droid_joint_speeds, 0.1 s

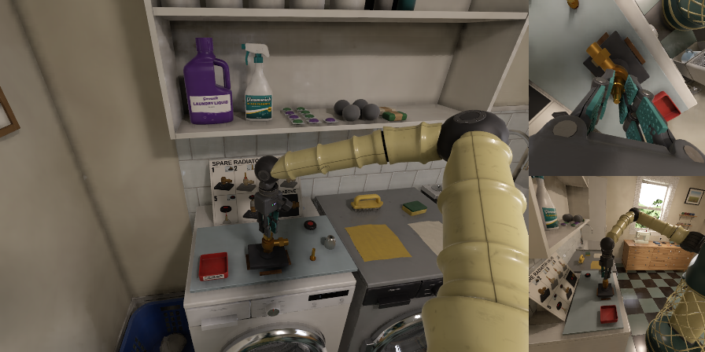R joints 126 59 40 106 102 68 -152, 702 -416 174, 0 0 -100, -16 99 0, 19. Torso joints 735. Camera 129 -49 760, 75 -46 -49, -52 -85 0

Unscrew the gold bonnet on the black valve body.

[0.01, 0.00, 0.00, 0.02, -0.01, 0.01, 0.03, 1.00, 0.001]
